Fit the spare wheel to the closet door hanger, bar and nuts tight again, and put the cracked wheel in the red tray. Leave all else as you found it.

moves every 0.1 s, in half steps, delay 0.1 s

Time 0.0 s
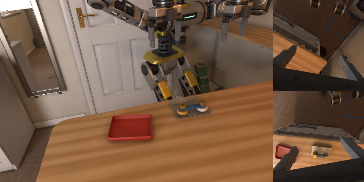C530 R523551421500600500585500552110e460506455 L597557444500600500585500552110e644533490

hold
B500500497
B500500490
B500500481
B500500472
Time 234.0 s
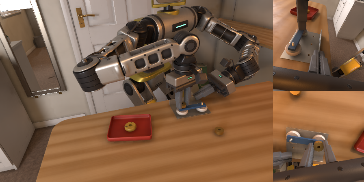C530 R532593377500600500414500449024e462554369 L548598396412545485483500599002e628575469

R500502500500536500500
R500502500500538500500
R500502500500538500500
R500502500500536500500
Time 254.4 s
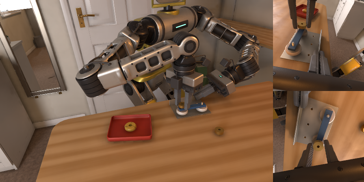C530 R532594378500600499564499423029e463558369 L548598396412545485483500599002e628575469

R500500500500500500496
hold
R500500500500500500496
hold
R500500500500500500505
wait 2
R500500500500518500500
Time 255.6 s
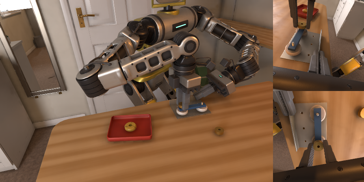C530 R532594378500600499529500404025e463559369 L548598396412545485483500599003e628575469

R500500500500578500500
R500500500500578500500
R500500500500578500500
R500500500500578500500
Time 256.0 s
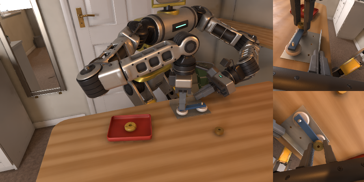C530 R532594378500600500470500405025e463559369 L548598396412545485483500599002e628575469

R500500500500578500500
R500500500500578500500
R500500500500578500500
R500500500500576500500
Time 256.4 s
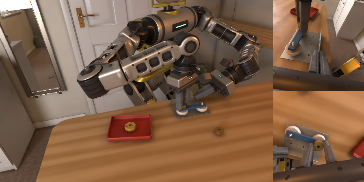C530 R532594378499600500421500438025e463559369 L548598396412545485483500599002e628575469

R500500500500576500500
R500500500500578500500
R500500500500578500500
R500500500500578500500
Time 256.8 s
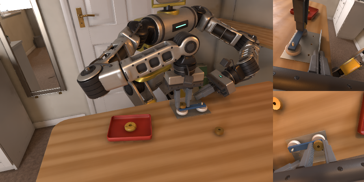C530 R532594378500600500400500493025e463560370 L548598396412545485483500599002e628575469

R500500500500578500500
R500500500498578500500
R500500500498578500500
R500500500500578500500
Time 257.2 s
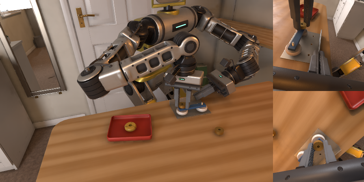C530 R532594378500600500414500551025e463560370 L548598396412545485483500599003e628575469

R500500500500560500500
R500500500500528500500
hold
hold
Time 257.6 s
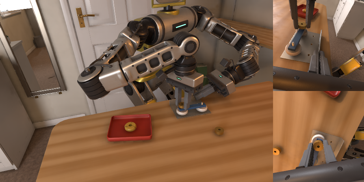C530 R532594378500600500436500577025e463560370 L548598396412545485483500599003e628575469

R500500500500500500515
R500500500500500500514
hold
hold
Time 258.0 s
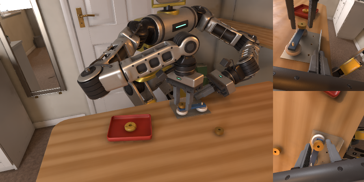C530 R532594378500600500436500577039e463560370 L548598396412545485483500599002e628575469

hold
R500500500500474500500
R500500500500426500500
R500500500500394500500
R500500500500384500500
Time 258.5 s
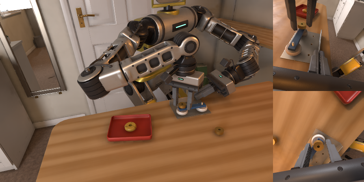C530 R532594378500600500413500549039e463560370 L548598396412545485483500599002e628575469

R500500500500382500500
R500500498500382500500
R500500498500384500500
R500500500500384500500
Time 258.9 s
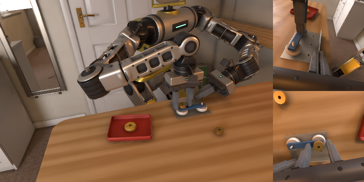C530 R532594377500600500408500462039e463560370 L548598396412545485483500599002e628575469

R500500502500382500500
R500500500500382500500
R498500500500384500500
R500500500500384500500
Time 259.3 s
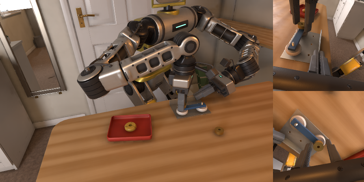C530 R532594377500600500472499404039e463560370 L548598396412545485483500599002e628575469

R500500500500382500500
R500500500502382500500
R500500502502410500500
R502500500500458500500
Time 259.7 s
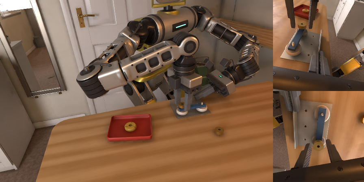C530 R532594378500600500555500417039e463560370 L548598396412545485483500599002e628575469

hold
R500500500
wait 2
R500500500500500500496
hold
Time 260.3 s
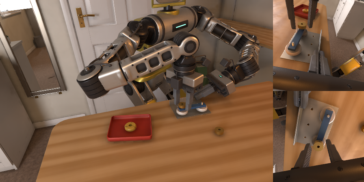C530 R532594378500600500564500423039e463560370 L548598396412545485483500599002e628575469

R500500500500500500496
hold
R500500500500500500496
hold
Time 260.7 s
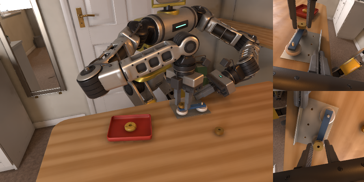C530 R532594378500600500564500423031e463560370 L548598396412545485483500599002e628575469

R500500500500500500496
hold
R500500500500500500496
hold
R500500500500500500496
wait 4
R500500500500518500500
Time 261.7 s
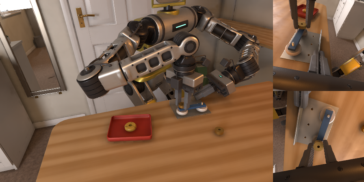C530 R532594378500600500564500423025e463560370 L548598396412545485483500599003e628575469

R500500500500550500500
R500500500500572500500
R500500500500576500500
R500500500500576500500
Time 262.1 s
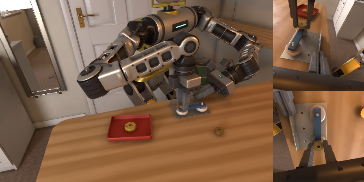C530 R532594378500600500528500404025e463560370 L548598396412545485483500599003e628575469

R500500500500578500500
R500500500500578500500
R500500500500578500500
R500500500500578500500
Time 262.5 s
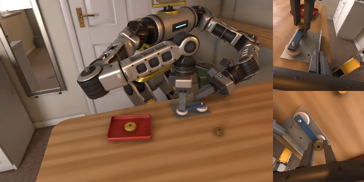C530 R532594378500600500470500405025e463560370 L548598396412545485483500599003e628575469

R500500500500578500500
R500500500500578500500
R500500500500578500500
R500500500500578500500
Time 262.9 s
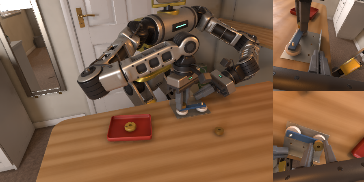C530 R532594378500600500421500438025e463561370 L548598396412545485483500599003e628575469

R500500500500578500500
R500500500500578500500
R500500500500578500500
R500500500500576500500
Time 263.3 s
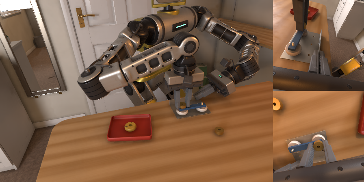C530 R532594378500600500400500494025e463561370 L548598396412545485483500599003e628575469

R500500500500576500500
R500500500500578500500
R500500500500578500500
R500500500500578500500
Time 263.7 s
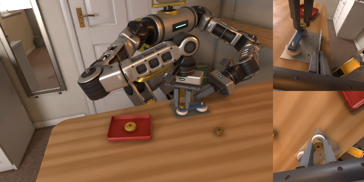C530 R532594378500600500414500551025e463561370 L548598396412545485483500599003e628575469

R500500500500560500500
R500500500500528500500
hold
hold
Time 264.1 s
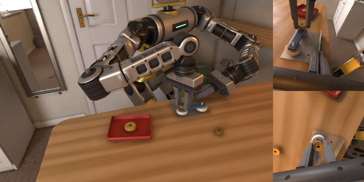C530 R532594378500600500436500577025e464562370 L548598396412545485483500599003e628575469

R500500500500500500515
R500500500500500500514
hold
hold
hold
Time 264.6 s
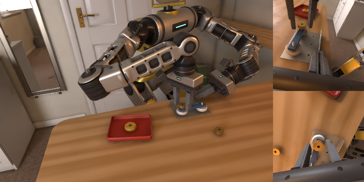C530 R532594378500600500436500577039e464562370 L548598396412545485483500599002e628575469

R500500500500474500500
R500500500500426500500
R500500500500394500500
R500500500500384500500
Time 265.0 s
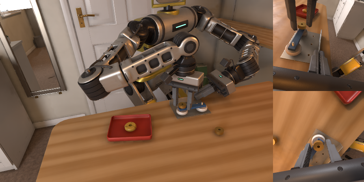C530 R532594378500600500413500549039e463561370 L548598396412545485483500599002e628575469

R500500500500382500500
R500500500500382500500
R500500500500384500500
R500500500500384500500
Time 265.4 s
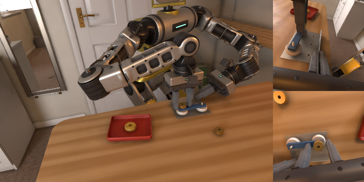C530 R532594378500600500408500462039e464561370 L548598396412545485483500599002e628575469

R500500500500382500500
R500500500500382500500
R498500500500384500500
R500500500500384500500
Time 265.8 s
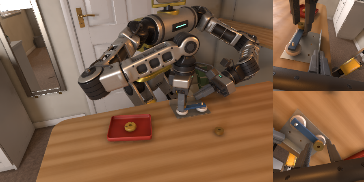C530 R532594378500600500472500404039e464561370 L548598396412545485483500599002e628575469

R500500500500382500500
R500500500500382500500
R500500500500410500500
R500500500500458500500
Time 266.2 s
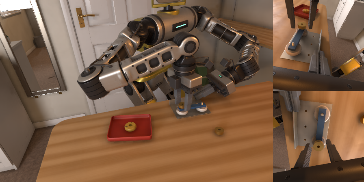C530 R532594378500600500555500417039e463561370 L548598396412545485483500599002e628575469

hold
hold
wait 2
R500500500500500500496
hold
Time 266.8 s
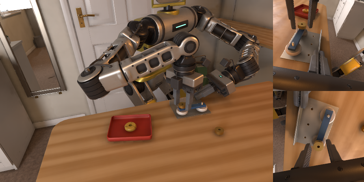C530 R532594378500600500564500423039e463560370 L548598396412545485483500599002e628575469

R500500500500500500496
hold
R500500500500500500496
hold
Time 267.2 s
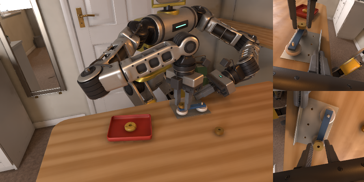C530 R532594378500600500564500423027e463560370 L548598396412545485483500599002e628575469

R500500500500500500496
hold
R500500500500500500496
hold
R500500500500500500496
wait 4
R500500500500518500500
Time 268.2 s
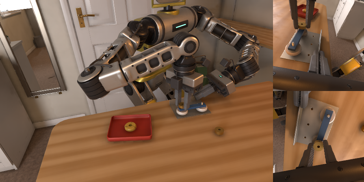C530 R532594378500600500564500423025e463560370 L548598396412545485483500599003e628575469

R500500500500550500500
R500500500500572500500
R500500500500578500500
R500500500500576500500
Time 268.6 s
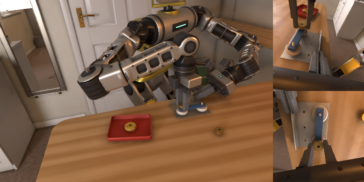C530 R532594378500600500535500406025e463561370 L548598396412545485483500599002e628575469

R500500500500576500500
R500500500500578500500
R500500500500578500500
R500500500500578500500
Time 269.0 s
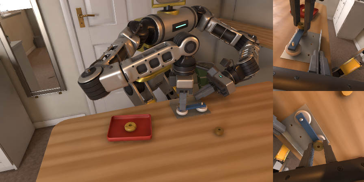C530 R532594378500600500477500403025e464561370 L548598396412545485483500599003e628575469

R500500500500578500500
R500500500500578500500
R500500500500578500500
R500500500500578500500
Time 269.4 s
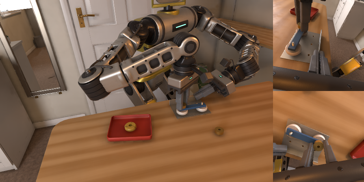C530 R532594378500600500426500433025e464562370 L548598396412545485483500599002e628575469

R500500500500578500500
R500500500500578500500
R500500500500578500500
R500500500500578500500
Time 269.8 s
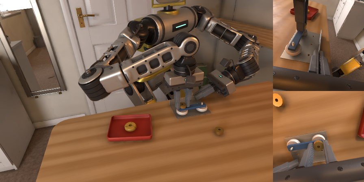C530 R532594378500600500401500486025e464562370 L548598396412545485483500599002e628575469

R500500500500576500500
R500500500500576500500
R500500500500578500500
R500500500500578500500
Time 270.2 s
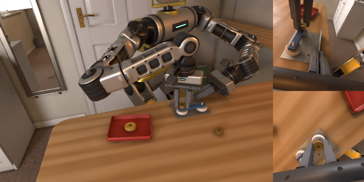C530 R532594378500600500410500544025e464562370 L548598396412545485483500599002e628575469

R500500500500560500500
R500500500500528500500
hold
hold
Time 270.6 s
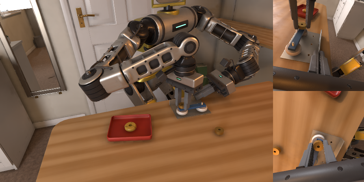C530 R532594378500600500436500577025e464563370 L548598396412545485483500599002e628575469

R500500500500500500514
hold
hold
hold
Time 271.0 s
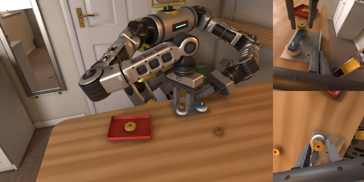C530 R532594378500600500437500577039e464563370 L548598396412545485483500599002e628575469

hold
R500500500500474500500
R500500500500426500500
R500500500500394500500
R500500500500384500500
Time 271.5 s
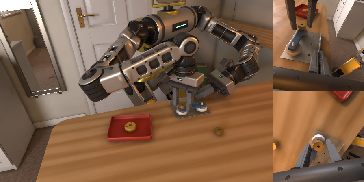C530 R532594378500600500418500558039e464562370 L548598396412545485483500599002e628575469

R500500500500382500500
R500500500500382500500
R498500500500384500500
R498500500500384500500
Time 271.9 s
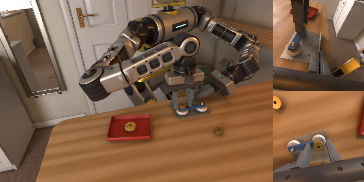C530 R532594378500600500404500473039e464562370 L548598396412545485483500599002e628575469

R500500500500382500500
R502500500500382500500
R502500500500384500500
R500500500500384500500
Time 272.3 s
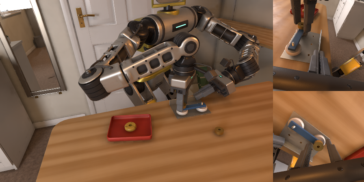C530 R532594378499600500462500408039e464562370 L548598396412545485483500599002e628575469

R500500500500382500500
R500500500500382500500
R500500500500410500500
R500500500500458500500
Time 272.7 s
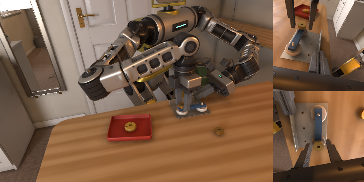C530 R532594378500600499548500412039e464561370 L548598396412545485483500599002e628575469

hold
R498500498
hold
R500500500
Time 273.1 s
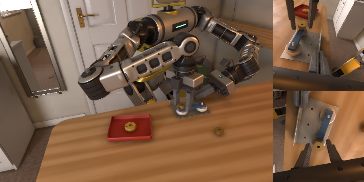C530 R532594378500600499564499423039e463561370 L548598396412545485483500599002e628575469

hold
hold
R500500500500500500496
hold
R500500500500500500496
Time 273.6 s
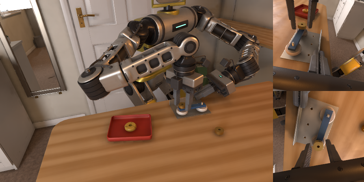C530 R532594378500600499564500423035e463561370 L548598396412545485483500599002e628575469

R500500500500500500496
R500500500500500500496
R500500500500500500496
R500500500500500500496
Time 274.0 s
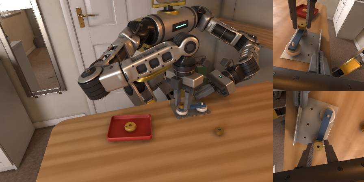C530 R532594377500600499564500423027e463561370 L548598396412545485483500599002e628575469

R500500500500500500496
hold
R500500500500500500496
hold
hold
R500500500500500500505
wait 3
R500500500500518500500
R500500500500550500500
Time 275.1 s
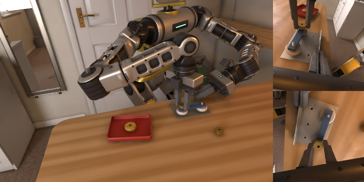C530 R532594378500600499563500423025e463561370 L548598396412545485483500599002e628575469

R500500500500570500500
R500500500500576500500
R500500500500578500500
R500500500500578500500
